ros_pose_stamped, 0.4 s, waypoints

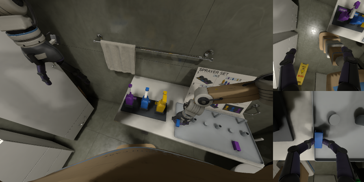R 296 -308 29, -1 0 -100, -36 -93 0, 17, tips 0 -17 145, 0 17 146. L 343 256 426, 0 0 -100, 0 -100 0, 126, tips 0 75 146, 0 -74 147. Base. Camera 91 -3 684, 61 -2 -79, -3 -100 0
right_pose: {position: {x: 0.2956, y: -0.3081, z: 0.0290}, orientation: {x: 0.983, y: -0.181, z: -0.005, w: 0.001}}
right_gripper: {position: 0.0173}
right_thumb: {thumb_x: 0.0000, thumb_y: -0.0172, thumb_z: 0.1454}
right_index: {index_x: 0.0000, index_y: 0.0167, index_z: 0.1456}
left_pose: {position: {x: 0.3425, y: 0.2564, z: 0.4259}, orientation: {x: -1.000, y: 0.000, z: 0.001, w: 0.001}}
left_gripper: {position: 0.1261}
left_thumb: {thumb_x: 0.0000, thumb_y: 0.0746, thumb_z: 0.1460}
left_index: {index_x: 0.0000, index_y: -0.0741, index_z: 0.1465}
base: {forward: 0.0000, left: 0.0000, turn_left: 0.000}

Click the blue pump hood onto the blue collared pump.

right_pose: {position: {x: 0.2956, y: -0.3083, z: 0.0377}, orientation: {x: 0.983, y: -0.181, z: -0.005, w: 0.001}}
right_gripper: {position: 0.0027}
right_thumb: {thumb_x: 0.0000, thumb_y: -0.0020, thumb_z: 0.1392}
right_index: {index_x: 0.0000, index_y: -0.0047, index_z: 0.1360}
left_pose: {position: {x: 0.3425, y: 0.2565, z: 0.4259}, orientation: {x: -1.000, y: 0.000, z: 0.001, w: 0.001}}
